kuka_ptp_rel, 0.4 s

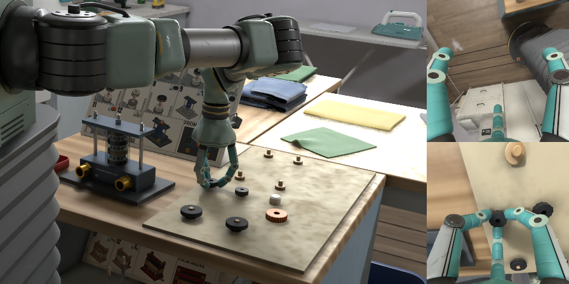R joints 90 47 -114 83 -109 78 -22, 538 -347 887, 0 0 -100, -82 -57 0, 23, tips 0 -20 146, 18 10 146, -16 9 146. L joints 112 59 -83 125 -113 131 -68, 360 275 1176, 0 0 -100, 0 -100 0, 142, tips 0 82 147, 71 -41 147, -71 -41 147. Torso joints 427. Base. Camera -762 -519 1429, 94 12 -33, 15 -99 7

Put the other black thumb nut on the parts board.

R: PTP_REL {A1 -0.58, A2 -0.16, A3 0.07, A4 -0.41, A5 -0.02, A6 -0.48, A7 0.04}
R: GRIP(8.2)
